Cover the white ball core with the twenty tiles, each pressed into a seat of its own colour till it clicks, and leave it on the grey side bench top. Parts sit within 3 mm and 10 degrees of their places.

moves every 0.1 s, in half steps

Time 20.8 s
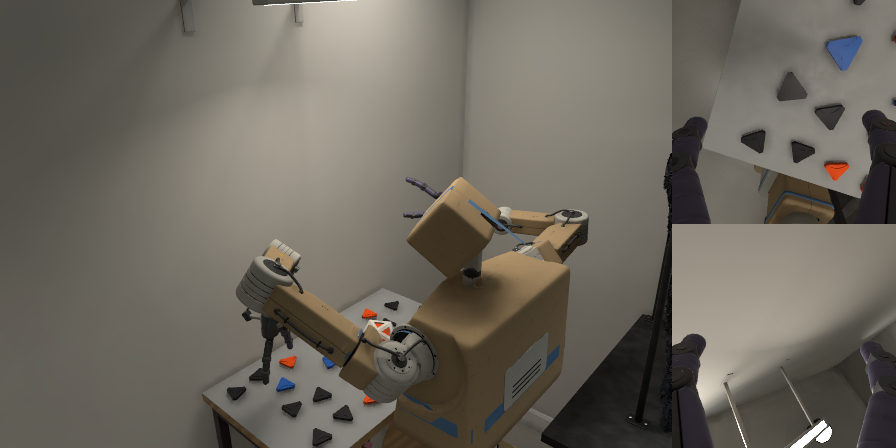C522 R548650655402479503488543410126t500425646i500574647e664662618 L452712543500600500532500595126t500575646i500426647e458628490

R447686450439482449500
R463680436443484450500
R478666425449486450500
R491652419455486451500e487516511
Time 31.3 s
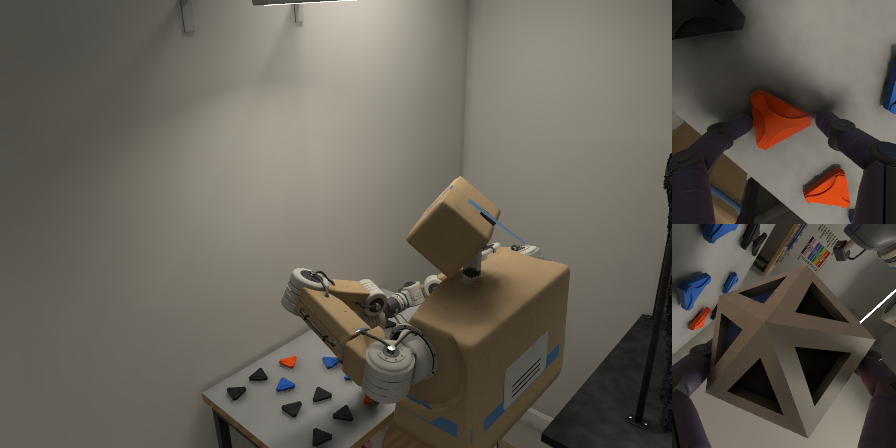C522 R507724601424502435535418456087t500448645i500551646e612692632 L511750554500600502483498598051t500534647i500466647e475653524

L500498496t500494500i500506500
Lt500494500i500506500
Lt500497499i500504499
Lt500494498i500509498
L500494498t500491497i500514496
L500478498t500490497i500514496
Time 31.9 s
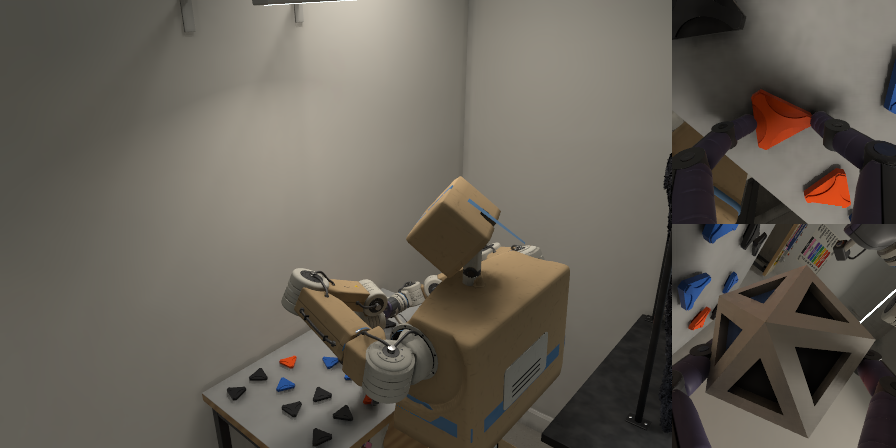C522 R507724601424502435535418456087t500448645i500551646e612692632 L512750554500600502483498598044t500530646i500470647e475653524

L498456500502502498500i500515496
L494436503507512495500t500490498
L491426507511522491500
L489420511515530488500e467450452
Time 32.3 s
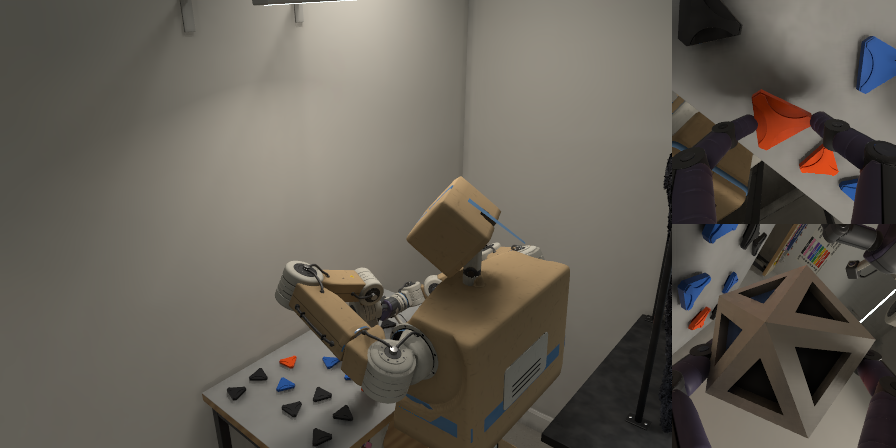C522 R507724601424502435535418456087t500448645i500551646e612692632 L511740555502600506488495599043t500530646i500470646e471645519

L484420516515532488500
L481420522517532488500
L481424524519530488500
L481426526521532490500
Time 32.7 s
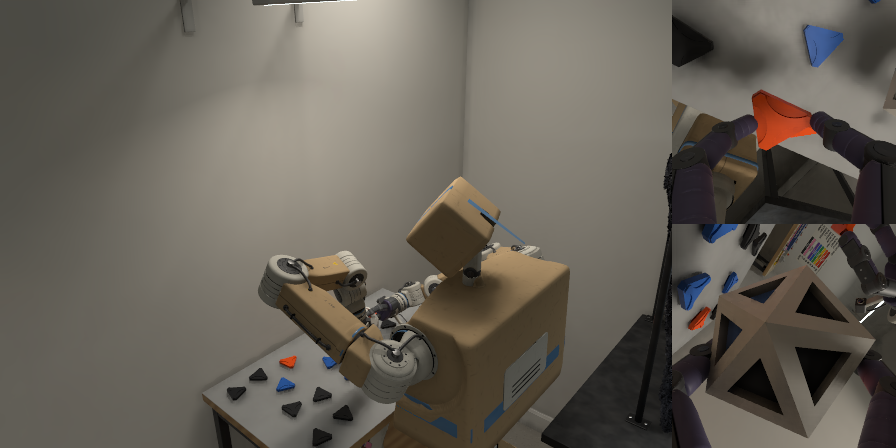C522 R507724601424502435535418456087t500448645i500551646e612692632 L507722560515597518512481597043t500530646i500470646e464636507

L481428530521532490500
L480428536523530492500
L480432540523530492500
L479438546523530492500
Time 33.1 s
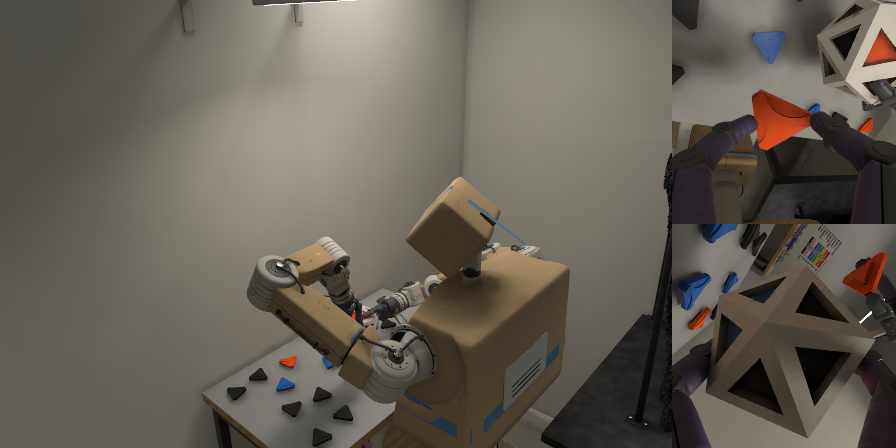C522 R507724601424502435535418456087t500448645i500551646e612692632 L503707568525593528532465588043t500530646i500470646e461633499

L480444552525528493500
L488462557525526495500
L495482560525524497500
L505506551520520498500
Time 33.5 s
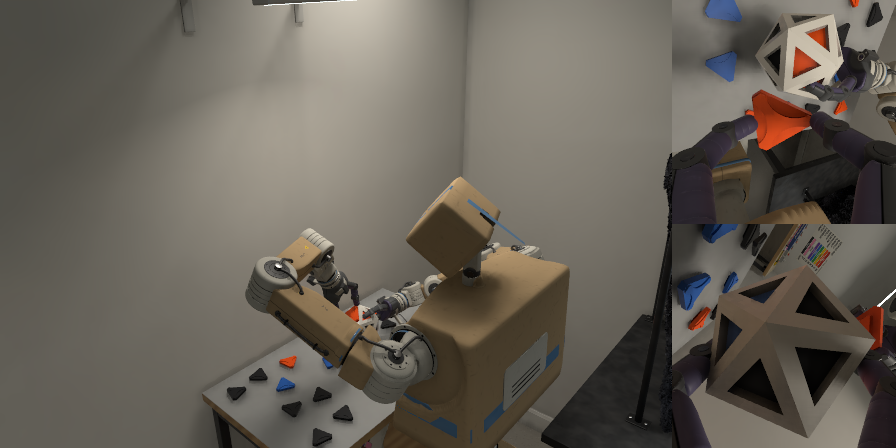C522 R507724601424502435535418456087t500448645i500551646e612692632 L501699579534587536545451575043t500530646i500470646e461634500

L512522540518514498500
L514526524510508499500
L511522513
L508510505502500500500
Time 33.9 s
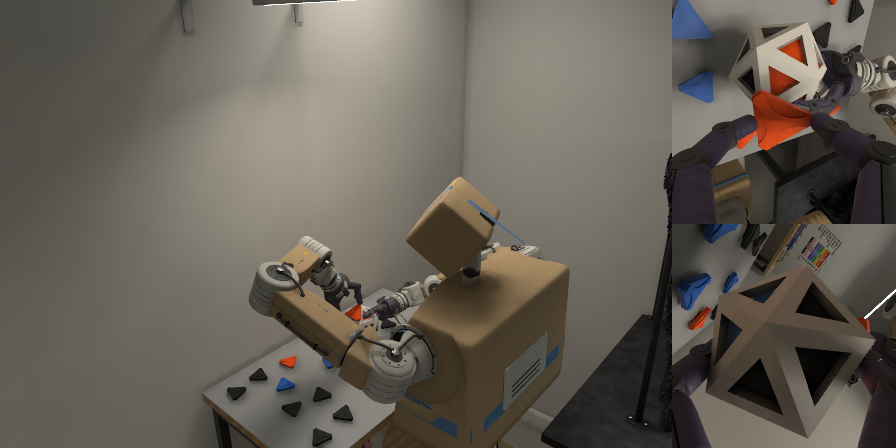C522 R507724601424502435535418456087t500448645i500551646e612692632 L502704587539583541551444565043t500530646i500470646e461639504

hold
L500498496
hold
hold
hold
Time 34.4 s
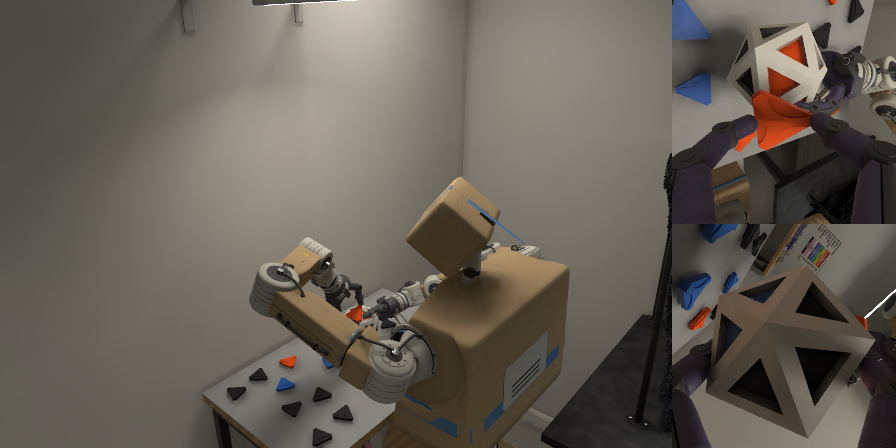C522 R507724601424502435535418456087t500448645i500551646e612692632 L503705588539583541551444565043t500530646i500470646e461639504

L489500509504500500500
L479502522506498499500
L481504522
L489502513504500500500
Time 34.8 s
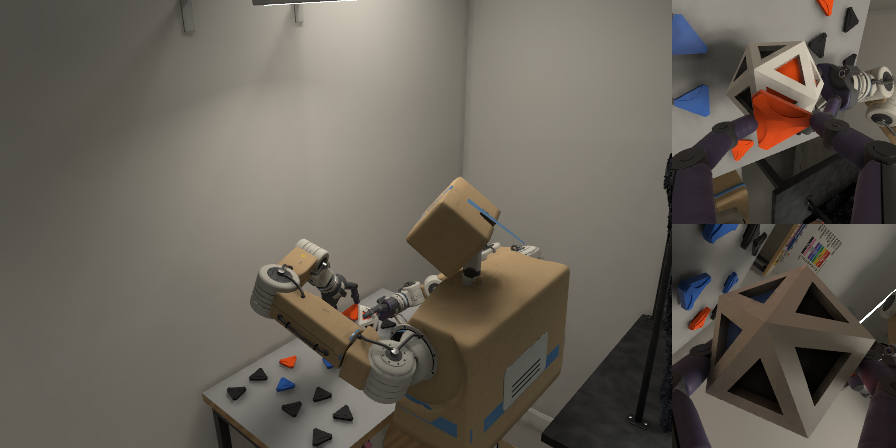C522 R507724601424502435535418456087t500448645i500551646e612692632 L500706592539581544550442564043t500530646i500470646e461641506

hold
hold
hold
L504504500500500498500
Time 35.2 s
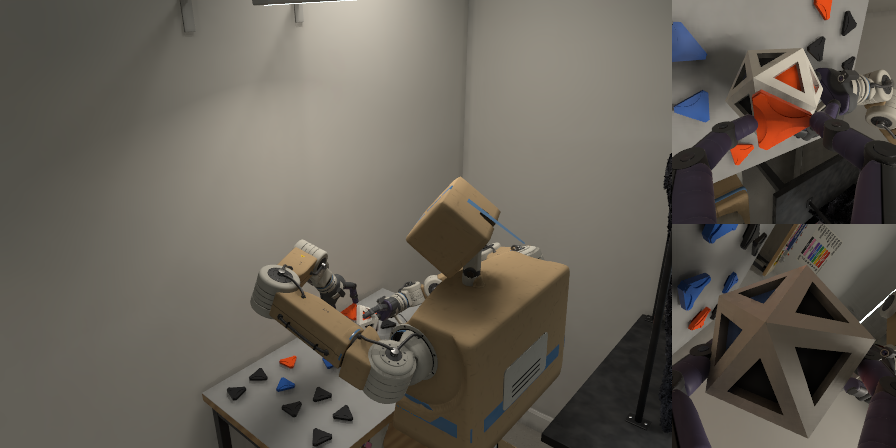C522 R507724601424502435535418456087t500448645i500551646e612692632 L499706592538581544551441563043t500530646i500470646e461641506

L506512505498500496500
L508514505
L508510503
L506510503502498498500
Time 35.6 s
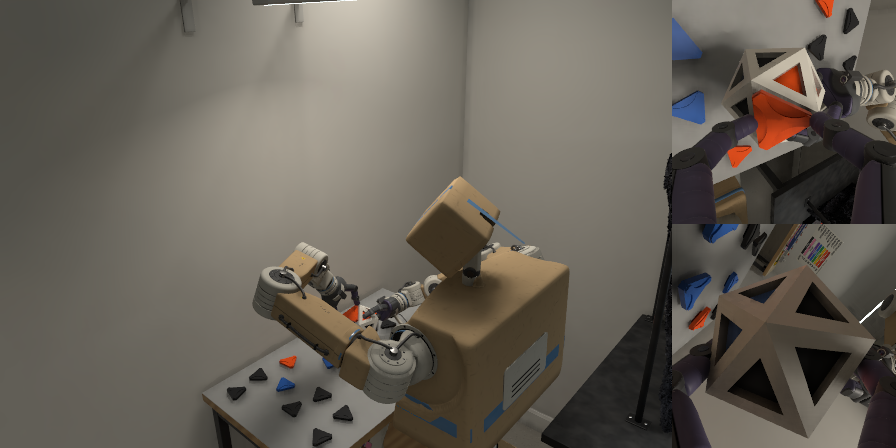C522 R507724601424502435535418456087t500448645i500551646e612692632 L501709594540581544550441564043t500530646i500470646e462643508

L506510503504498496500
L506510503507500495500
L506510501507500495500
L506508501
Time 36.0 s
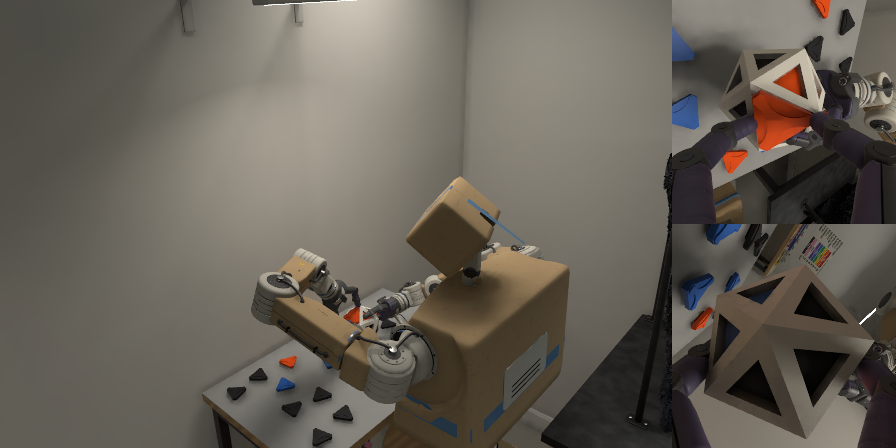C522 R507725601424503436535417455087t500447645i500550646e613692632 L501711595542578546547438562043t500530646i500470646e460647507

L506504499504500498500
Rt500531499i500452489 L502496496500500502500t500491498i500512498
L499488494496502504500t500493498i500509499
L499490494
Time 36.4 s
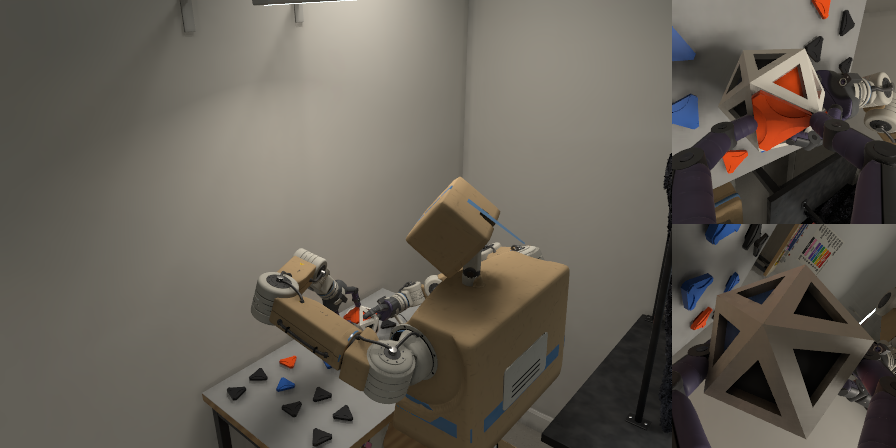C522 R507725601424503436535418455087t500447645i500550646e613692632 L501711595541578546548438562043t500530646i500470646e461646507

Lt500492498i500511498
Lt500492498i500513497
Lt500491498i500514497
L500496496t500493498i500511498
L500494496t500498500i500504500
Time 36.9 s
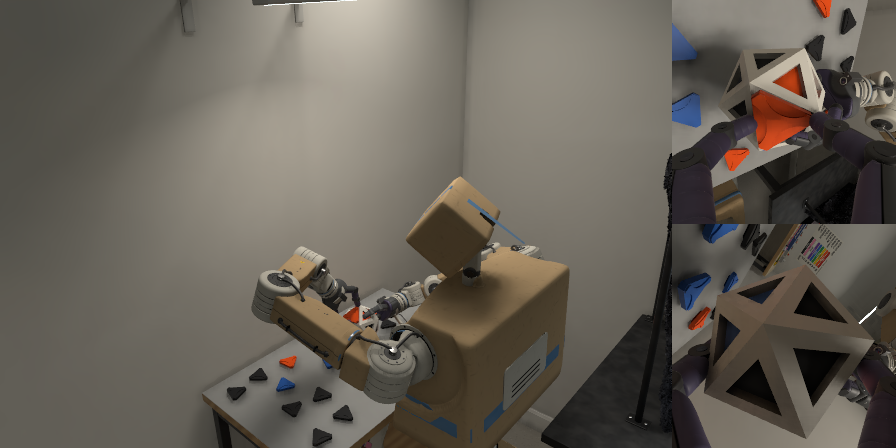C522 R507724601424502435535418456087t500447645i500550646e612692632 L501710594541579545548439563043t500530646i500470646e461645507

L497488494t500501500i500499500
L488476483500500502500t500503500i500497500
L479462472498500504500t500505500i500495500
L463456450491500509500t500511500i500490500e501450472
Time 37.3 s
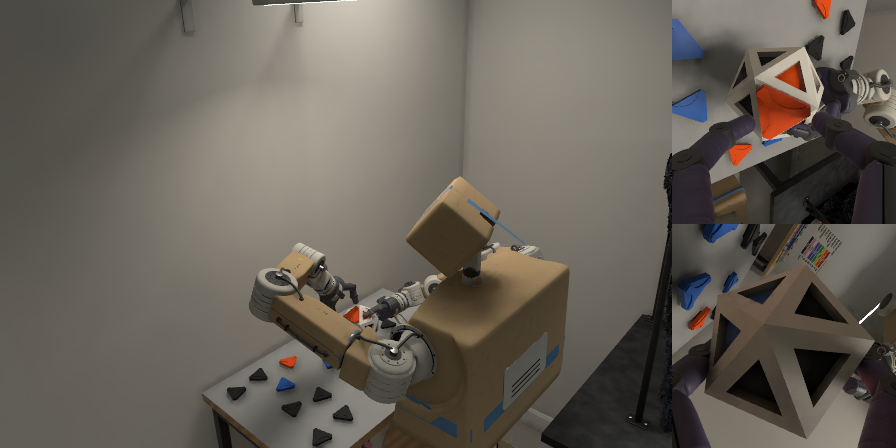C522 R507724601424502435535418456087t500447645i500551646e612692632 L499707592540580545549440563047t500532646i500468646e460642504

L451460430482502516500t500509500i500492500e506440466
R500496496508500505500 L445482417478502520500
R500496498515500512500 L445508414478502522500
R500496498522500519500 L449538418478502522500
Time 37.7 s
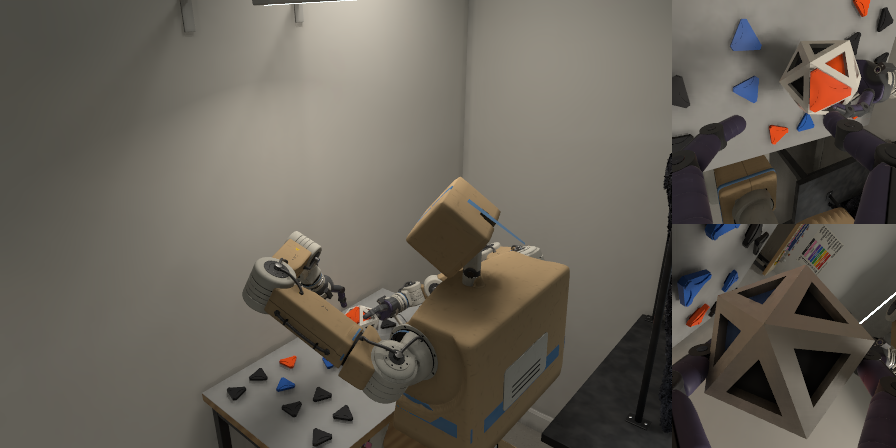C522 R507724601424502435539421452087t500447645i500551646e612692632 L488703576530590533556456570065t500541646i500460646e459632496

R500498498528498523500 L454558425476504521500
R500496498529498525500 L463576436476504521500
R500496498529500527500 L472584447478502522500
R500496498531500528500 L479594455478502522500
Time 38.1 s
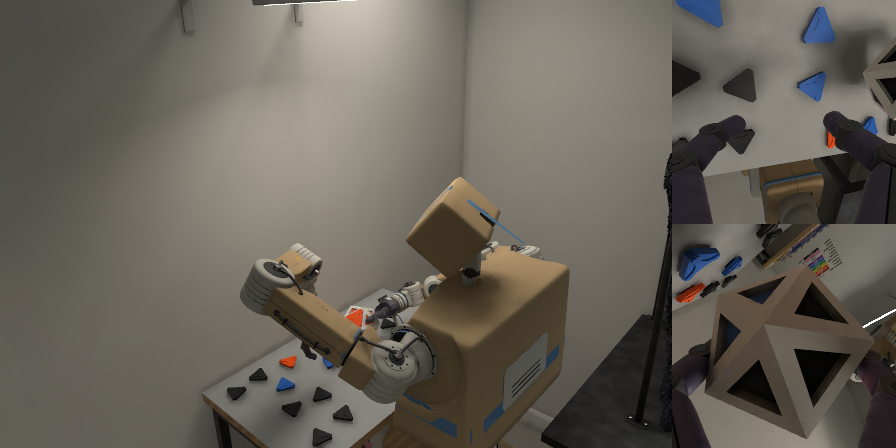C522 R507724601424501435552441438087t500447645i500551646e612692632 L479718562516597517563476574066t500541646i500459646e459633497

R500496498531500526500 L484596466478502522500
R500496498528500523500e488492503 L490592477480502520500
R502496496522500521500 L496582485482502518500
R502496496518500516500 L499566492486502515500
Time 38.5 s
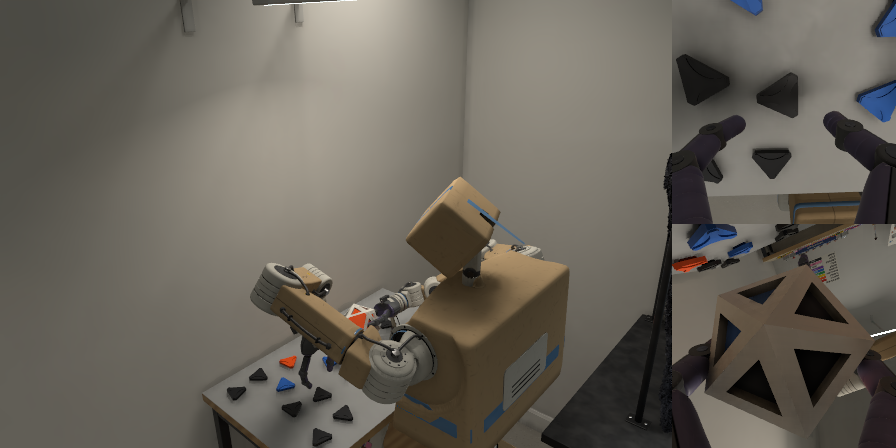C522 R507724601424501435560462429087t500447645i500551646e610690633 L476736557504600503566495575066t500541646i500459646e463641508

R500496496513500511500 L500542496
L500522496498500504500
hold
hold
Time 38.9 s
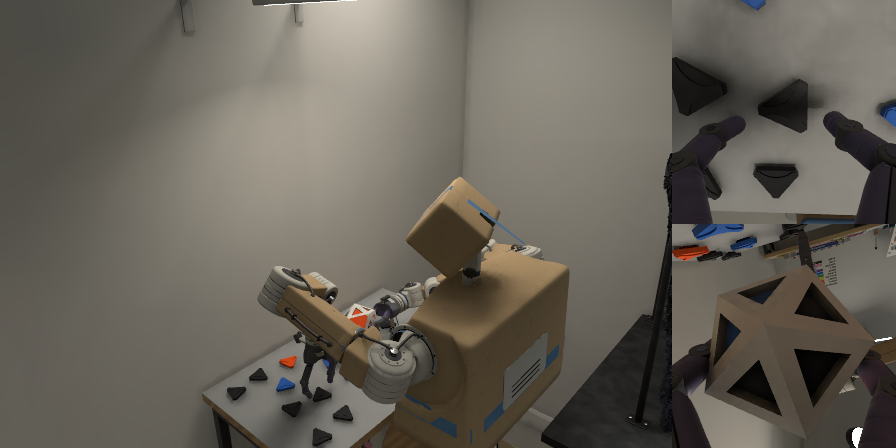C522 R507724601424501435562472427087t500447645i500551646e610690633 L476744556499600498566502575066t500541646i500459646e465645512

hold
hold
L498512496502498500500t500495500i500505500
L496524496
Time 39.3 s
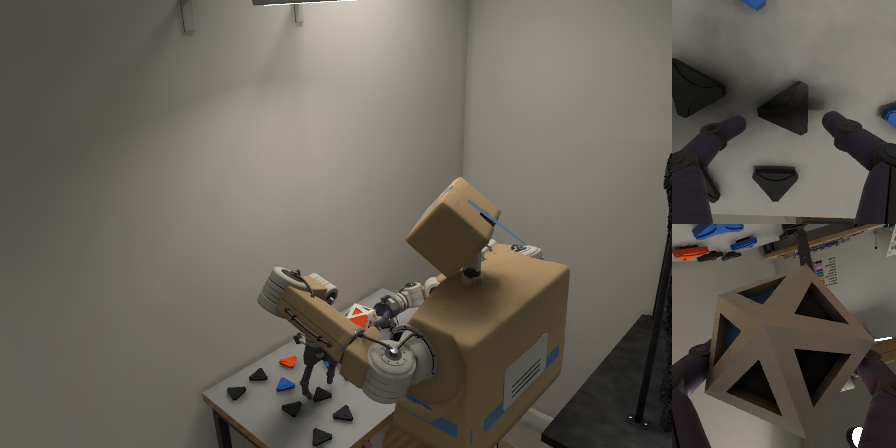C522 R507724601424501435562471427087t500447645i500551646e610690633 L476746556499600498566502575061t500539646i500461646e465646512

L498526496502498500500t500495500i500505500
R500496498 L500518498t500495500i500505500
Lt500495500i500505500
Lt500495500i500505500
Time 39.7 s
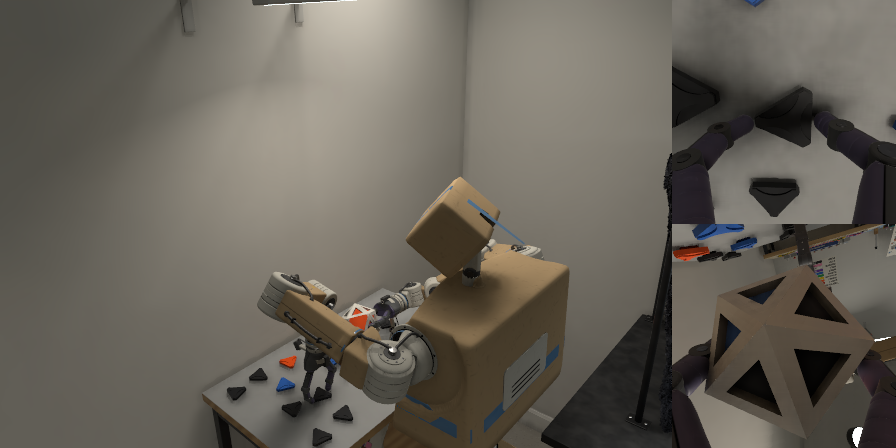C522 R507724601424501435562471427087t500447645i500551646e610690633 L476750556499600499565501576049t500533646i500467646e464649513

L500498496t500495500i500505500
Lt500495500i500505500
Lt500499500i500502500
Lt500496499i500507499
R500496496502500500500 L500494498t500492498i500512497
R500496496506500505500 L500478500t500491498i500514497
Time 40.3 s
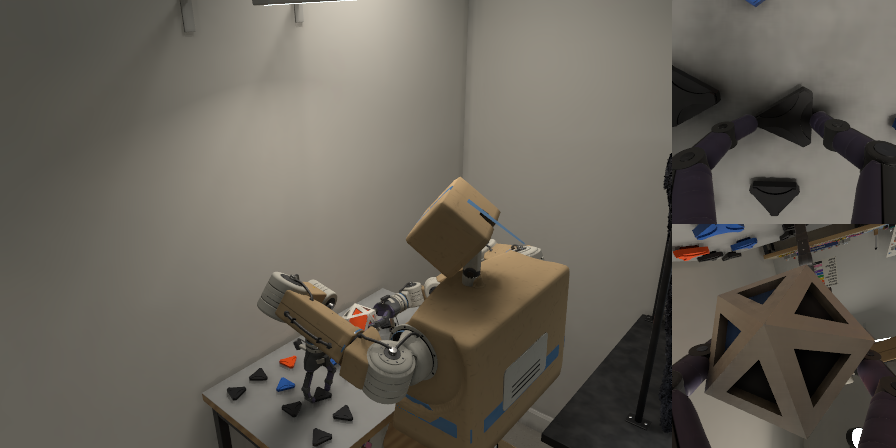C522 R507724601424501435562472427087t500447645i500551646e610690633 L476749556499600499565501576044t500530646i500470647e464649513

R502496498513500511500 L504456502502498498500t500490498i500514497
R502496498518498516500 L509430511505490492500e502456484
R500496498522500521500 L514412522509480487500e498454478
R500496496526500523500 L519402532512474483500
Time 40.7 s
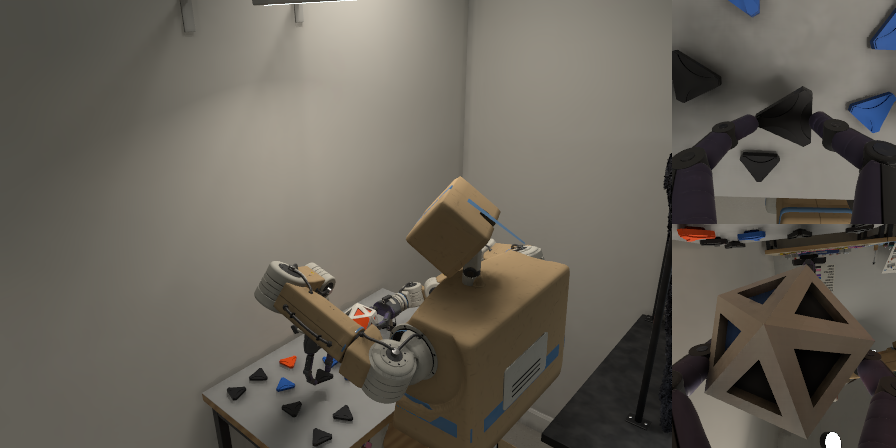C522 R507724601424500435564487425087t500447645i500551646e610690633 L478737559503600503560495580043t500529646i500470647e464641509

R500498496526500521500 L524402541512472479500
R500496498526500521500 L529406549511472477500
R500496498524500523500 L532410554511472477500
R500496498526500523500 L538414560511472475500
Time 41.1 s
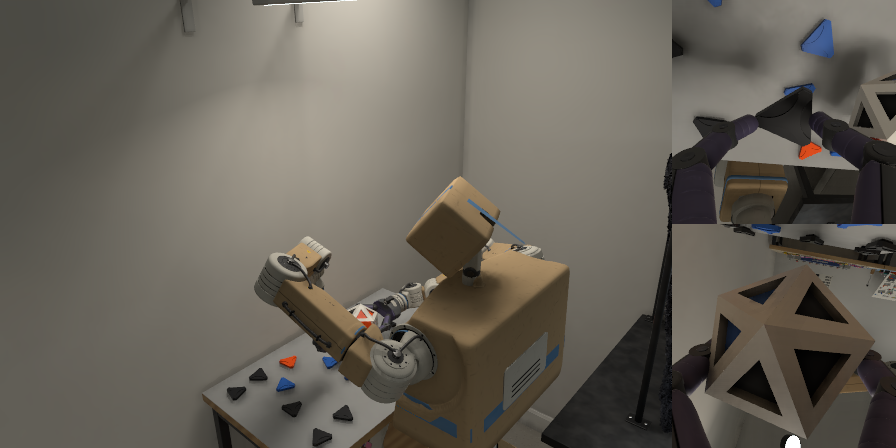C522 R507724601424499435564515425087t500447645i500551646e609690633 L484715572518597515537479590042t500529646i500470647e465635506

R500496496524500521500 L541424563509474475500
R500496496522500519500 L543438565509476477500
R502496496518500516500 L543452565508478479500
R500496498515500514500 L542476559506480481500
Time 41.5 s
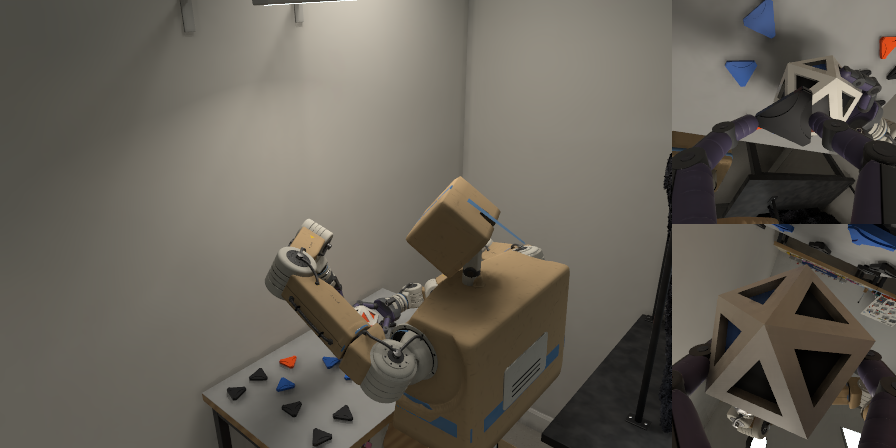C522 R507724601424499435561533428087t500447645i500551646e608689633 L492703585529593523519470593042t500529646i500470647e470634511

R500496498511500509500 L537498548504484484500
L529512531
L519516514
L508510503
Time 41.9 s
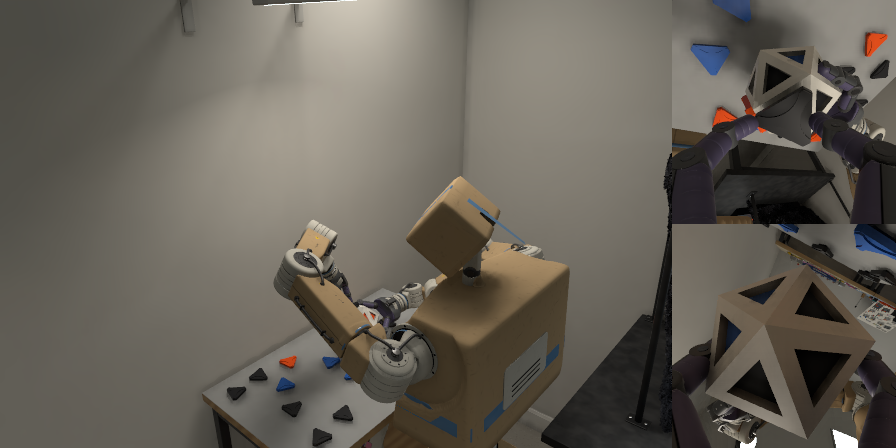C522 R507724601424499435560539430087t500447645i500551646e608689633 L499706593534590527510468594042t500529646i500470647e473638517

L502502498
L500498496502500500500
hold
hold
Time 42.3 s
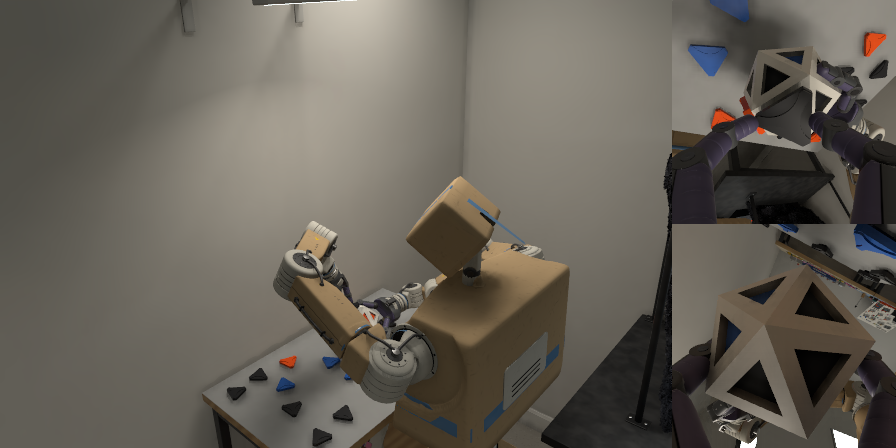C522 R507724601424499435560539430087t500447645i500551646e608689633 L499706593534590528510467594042t500529646i500470647e473638517

L504504498500498500500
L508512501
L510514501500498500500
L506512501
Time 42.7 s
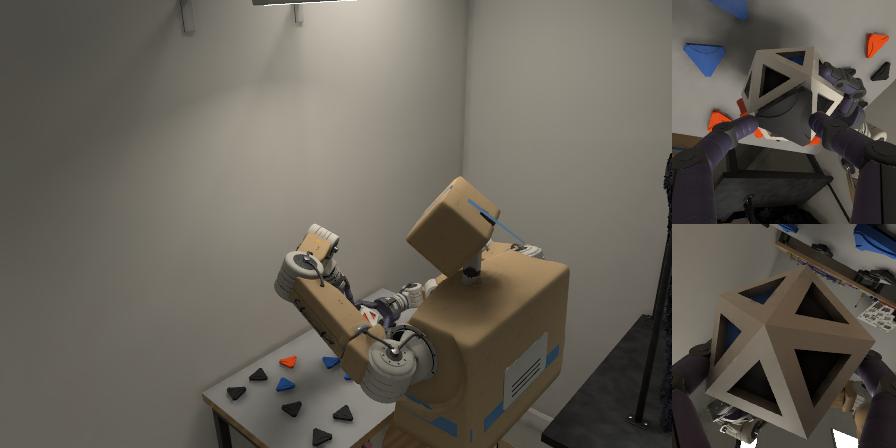C522 R507724601424499435560539430087t500447645i500551646e608689633 L500708594534590528509468594042t500529646i500470647e473640518

L506510501
L506508501
R500496496 L506508499
L504510498
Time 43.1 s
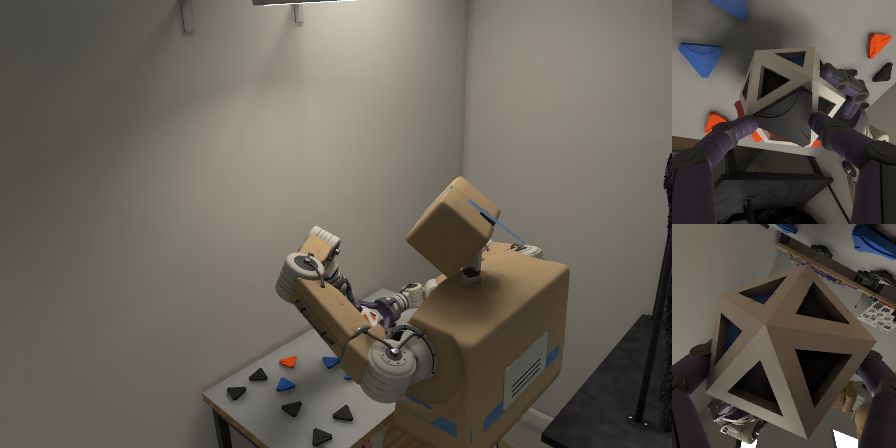C522 R507724601424499435560538430087t500448645i500552646e608689633 L501710595534590528509468594042t500529646i500470646e473641519

L504508498
hold
L500496496
L499490494
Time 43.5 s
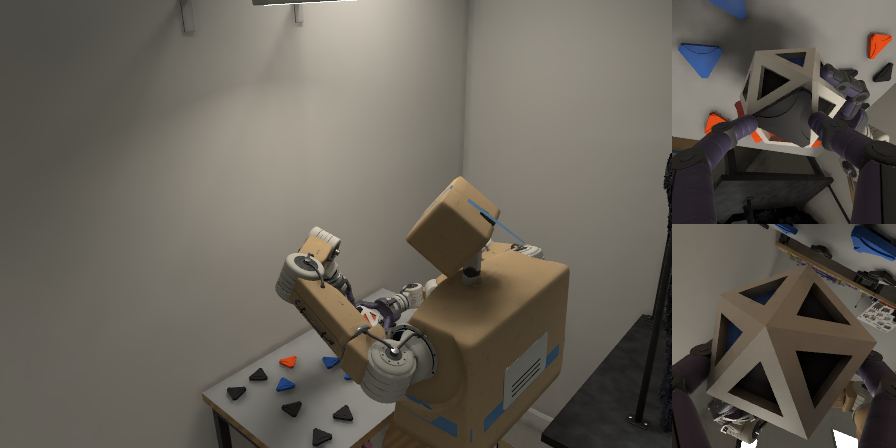C522 R507724601424499435560538430087t500448645i500552646e608689633 L501710595534590528509468594042t500529646i500470646e473641519

L499490494
hold
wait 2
L498494496t500496499i500508499
L497490492t500501500i500501500
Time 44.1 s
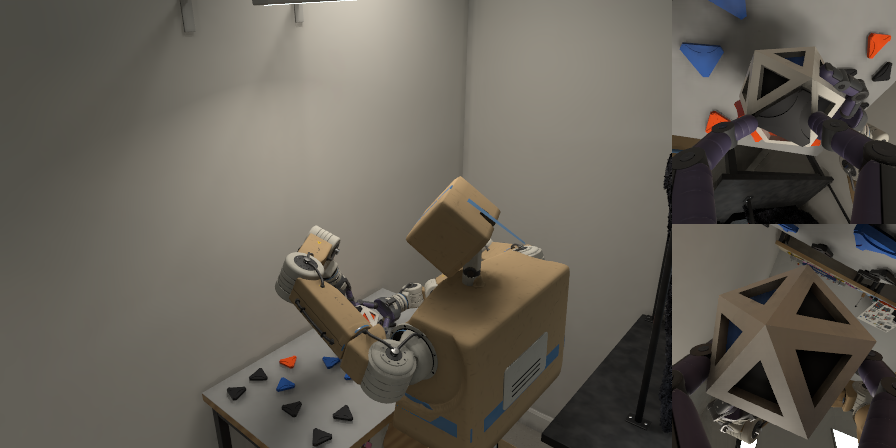C522 R507724601424499435560539430087t500448645i500552646e608689633 L501709595534590528509468594042t500529646i500470647e473641518

L490476485500502502500t500502500i500498500
L483462474500506504500t500505500i500495500
L479460455501516510500t500512500i500488500
R500496496502500500500 L477468437502524514500i500490500
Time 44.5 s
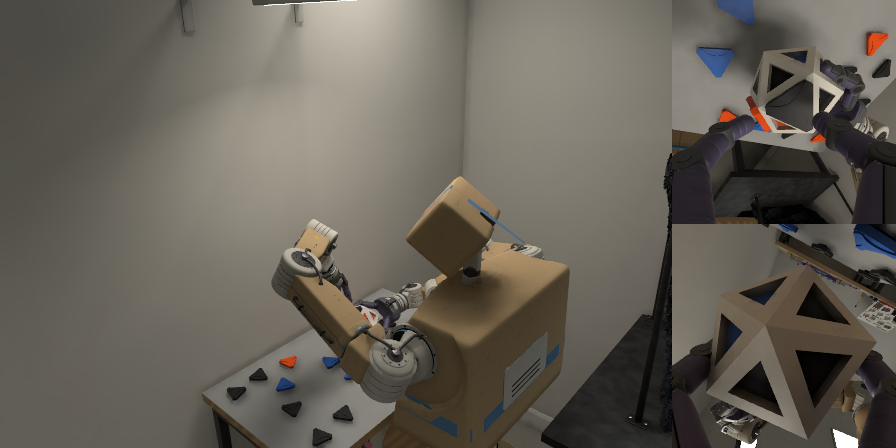C522 R507724601424499435560539430087t500448645i500552646e608689633 L497703590532591526515468593053t500534646i500465647e472636514

R500496496508500501500 L480484425502530518500t500507500
R500496498516500502500 L482502422500532518500
R500494498524500503500 L486516424498534518500i500499500
R500494498530500501500 L490524424498534518500
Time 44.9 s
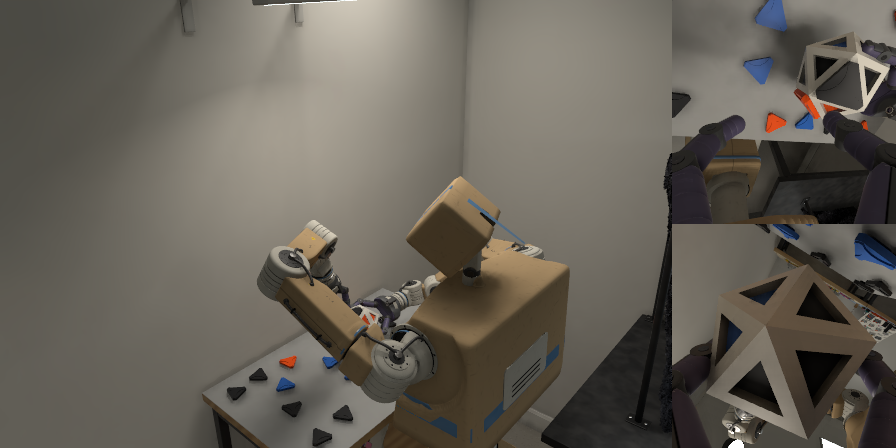C522 R507724601424505435559546434087t500448645i500552646e608685634 L494703574525595521540470587066t500541646i500459647e466630504

R500494498534498502500 L494532427498532518500
R500492498536496502500 L494538429498532516500
R500492496534496502500 L493542433496534516500
R500494496534494500500 L495546435496534516500e491500487
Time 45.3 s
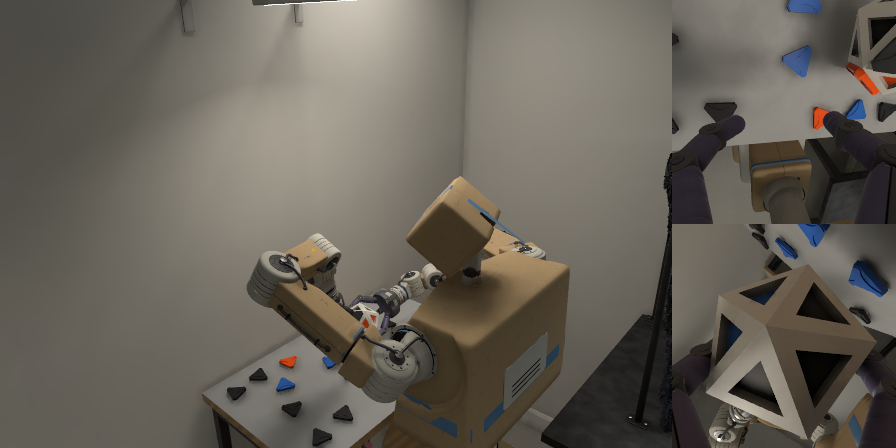C522 R507724601425519437559562449087t500448645i500552646e608676636 L492711560517597515563478575066t500541646i500459647e462630498

R500494496532492500500 L499550437496534516500
R500492496532492501500 L499550439495534513500
R500494498534492502500e498472502 L500554442495534513500
R500494498532492500500 L500556448495534513500
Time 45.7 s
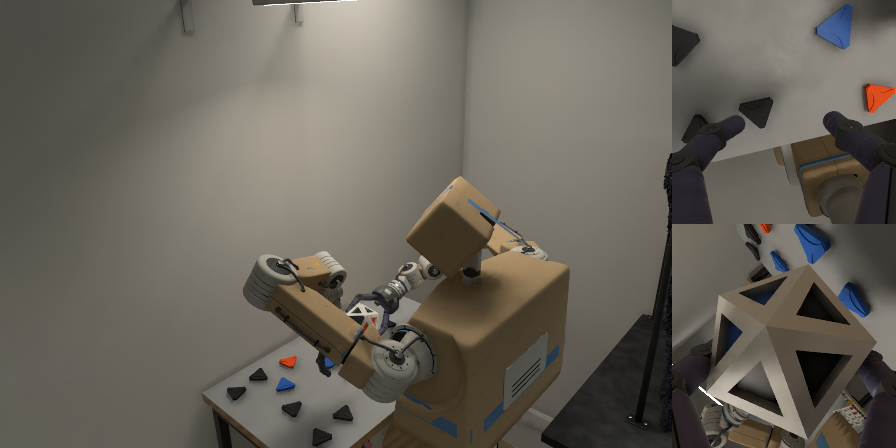C522 R507724601428533439561573468087t500448645i500552646e607668637 L491723548510599509581487557066t500541646i500459647e460632497

R500492498532490500500 L501560450495534513500
R498492496532488500500 L501562454493534513500
R498496496528488499500 L500562464493530511500
R500496498524490501500e492488499 L501556474493526509500
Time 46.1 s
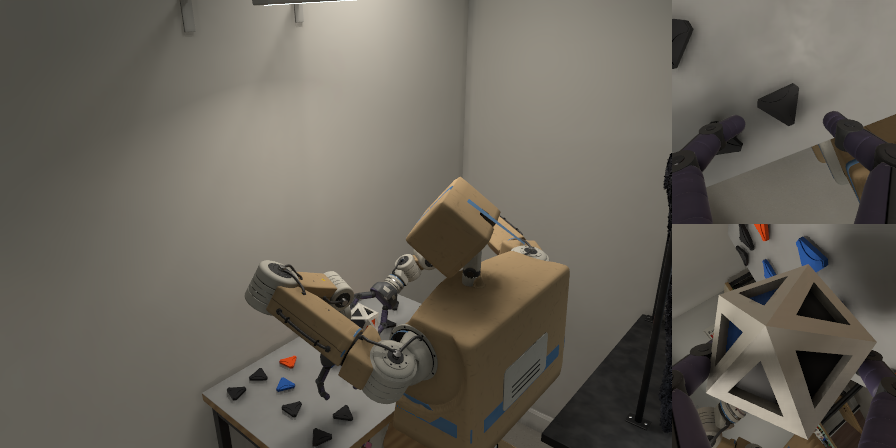C522 R507723601433546442562577489087t500448645i500552646e604660636 L491736539502600502593497537066t500541646i500459647e460637502

R500496496518492500500 L502548482495520508500
R502494496512496499500 L501534490497512506500
R500494496508498499500 L501516494500506502500
L500504496
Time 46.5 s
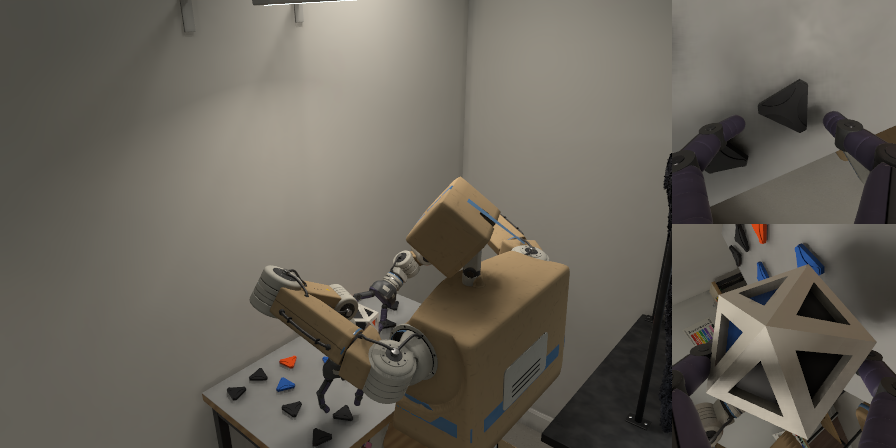C522 R507723601435552445563578500087t500448645i500552646e604658636 L491744537498600499596502527066t500541646i500459647e461642507

hold
hold
hold
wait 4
L500510500t500495500i500505500
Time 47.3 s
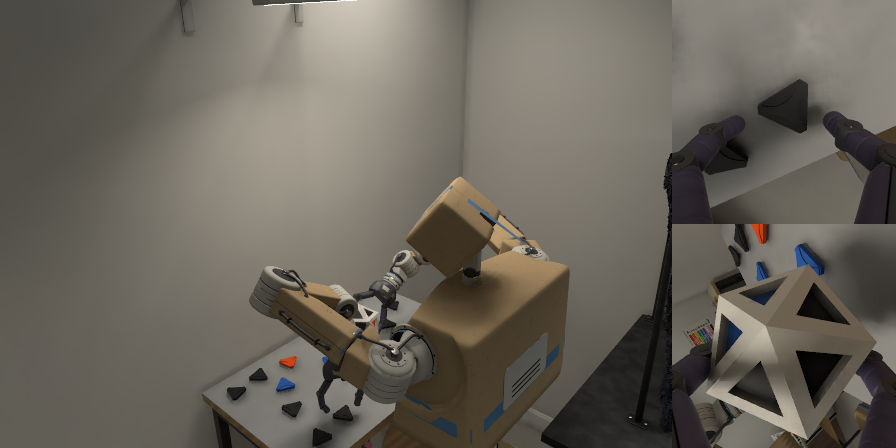C522 R507723601435552445563578500087t500448645i500552646e604658636 L491744537498600500596502527066t500541646i500459647e461642506

L498524500
L498526498t500495500i500505500
L498520498t500495500i500505500
L500510496t500495500i500505500
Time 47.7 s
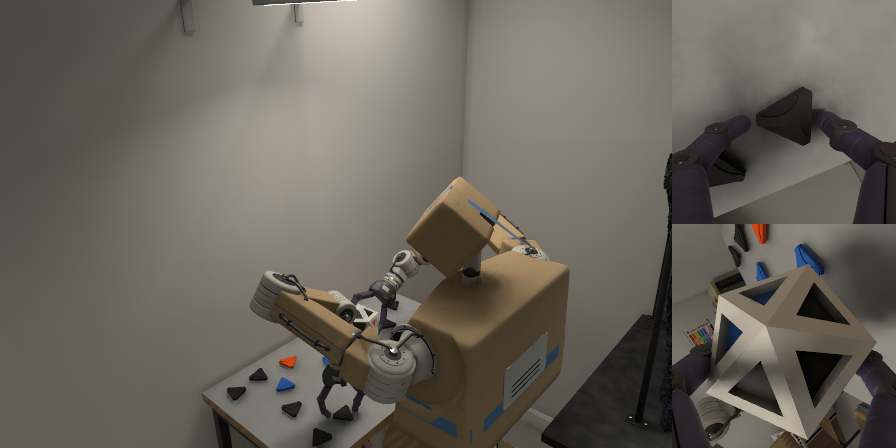C522 R507723601435552445563578500087t500448645i500552646e604658636 L491749537499600499596502527054t500535646i500464647e461646508

Lt500495500i500505500
Lt500495500i500505500
Lt500495500i500505500
Lt500498499i500503499
Lt500495499i500509498
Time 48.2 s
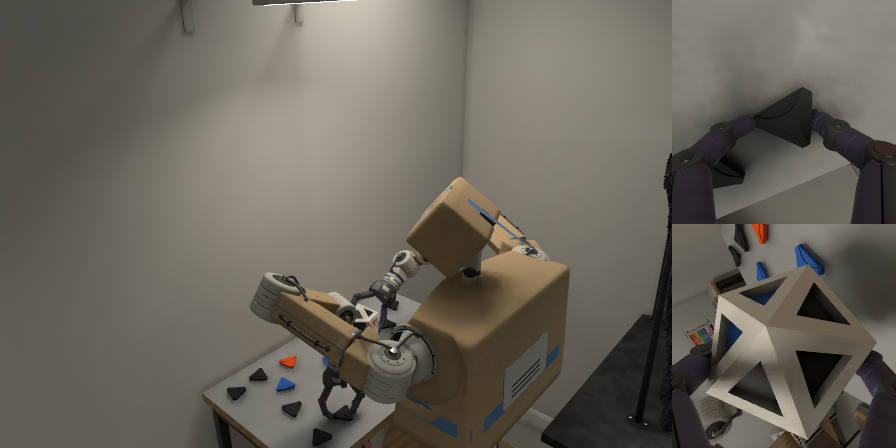C522 R507723601435552445563578500087t500448645i500552646e604658636 L491750537498600500596502527046t500530646i500468647e461647508

L500494498t500492498i500514497
L502476500t500491498i500514497
L502454502502498500500t500490498i500514497e507462491
L505428511508498499500
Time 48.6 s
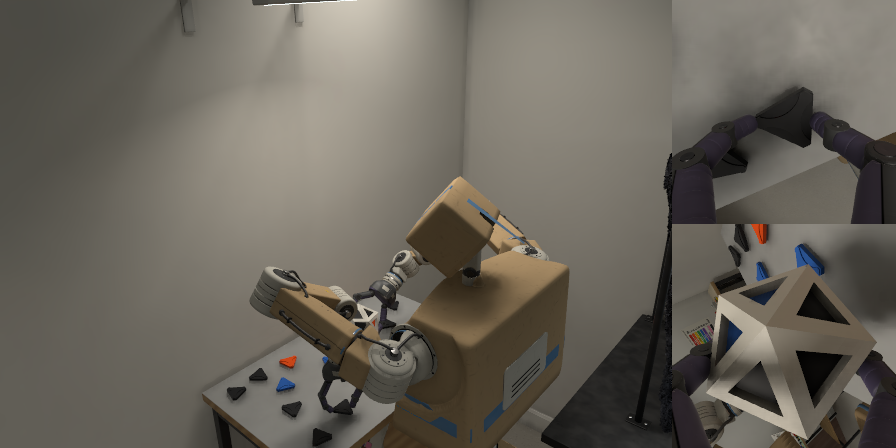C522 R507723601435552445563578500087t500448645i500552646e604658636 L491744538498600501596501527043t500530646i500470647e461643507

L506408523515498496500
L508398533519496494500
L509398543521496494500
L512402556523496492500
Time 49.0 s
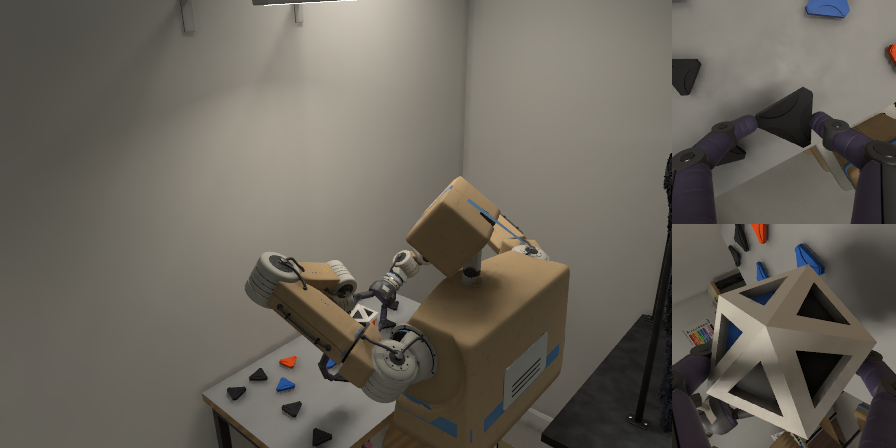C522 R507723601435552445563578500087t500448645i500552646e604658636 L493723546502599515595494529043t500530646i500470647e462630498

L515408564523496492500
L516412572523496492500
L520420577521496492500
L521432583521496492500e523484513
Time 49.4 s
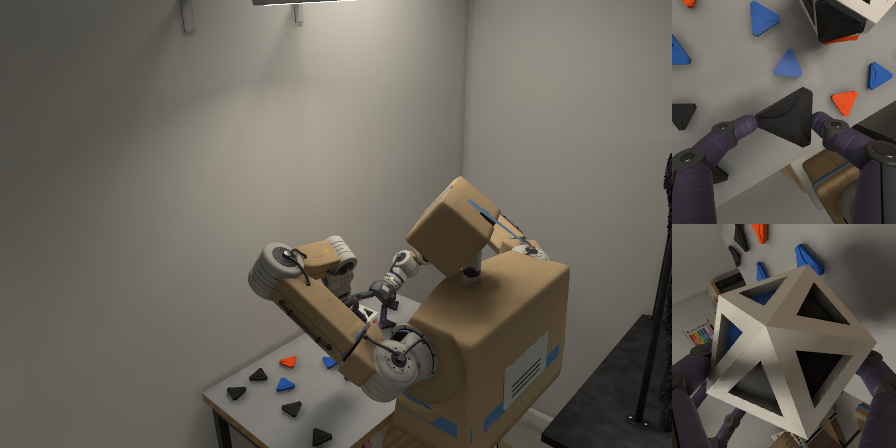C522 R507723601435552445563578500087t500448645i500552646e604658636 L496706562506595530594484530043t500530646i500470647e464624495

L522442591523496492500e524492523
L522464593523496492500e518508536
L520488589521496492500e513520544
L518514572519498494500
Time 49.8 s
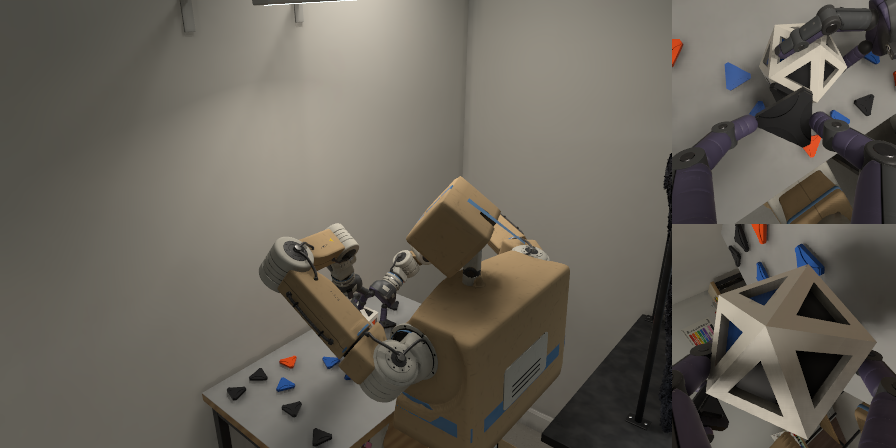C522 R507723601435552445563578500087t500448645i500552646e604658636 L501700582510589544592475530043t500529646i500470647e469624502

L514528558515498496500
L508530535
L506526517506500499500
L504514504504500500500
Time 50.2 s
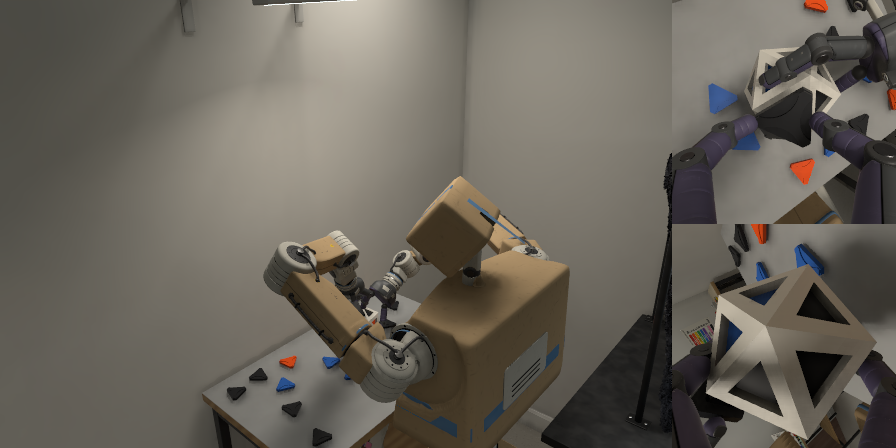C522 R507723601435552445563578500087t500448645i500552646e604658636 L502706590511587548592472529043t500529646i500470647e470630508

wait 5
L500498496
hold
hold
L502506500
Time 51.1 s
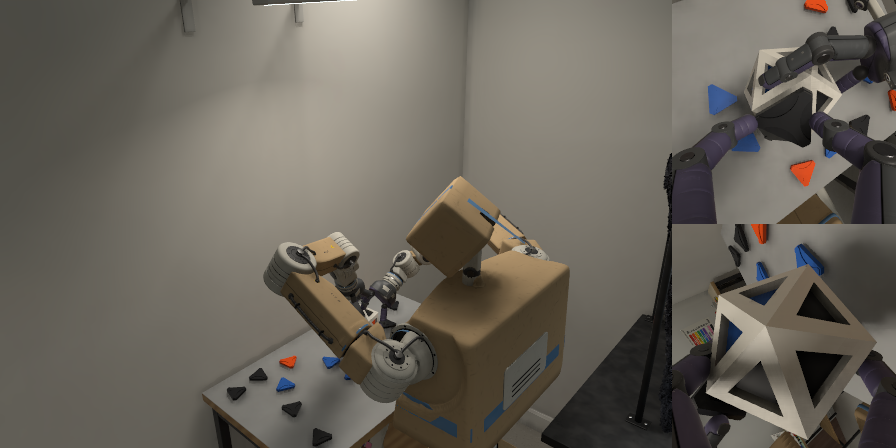C522 R507723601435552445563578500087t500448645i500552646e604658636 L502706590511587549592472529043t500529646i500470647e470630509

L504514502502498498500
L506516505
L504512504
L502510504
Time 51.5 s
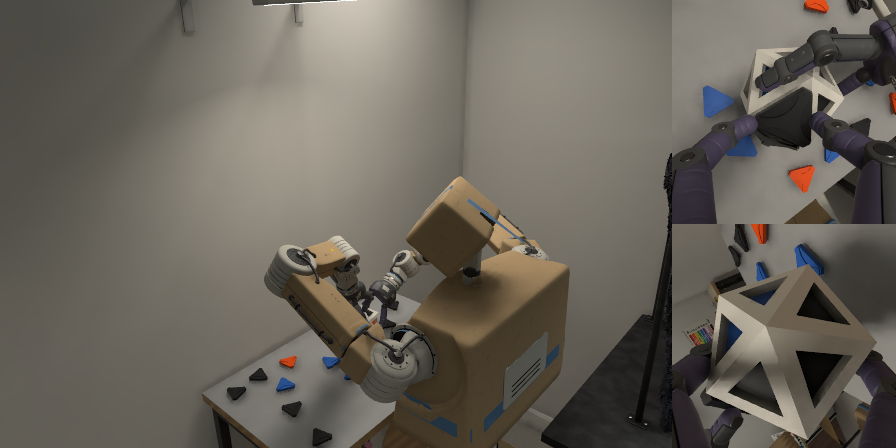C522 R507723601435552445563578500087t500448645i500552646e604658636 L503709591511586549591471530043t500529646i500470647e470633510

L502510502
L502510502502500500500
L502510502
L502506502
